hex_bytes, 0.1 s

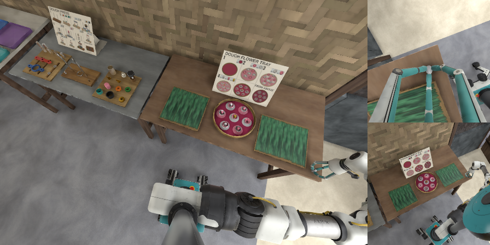R 808 1050 127, 0 100 0, -95 0 -33, 13, tips 0 -12 201, 12 8 201, -11 7 201. Base. Camera 1078, -1 92 39, 100 1 0

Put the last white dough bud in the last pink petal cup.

80080078D800800800FFF800800800800800800800800800800800800
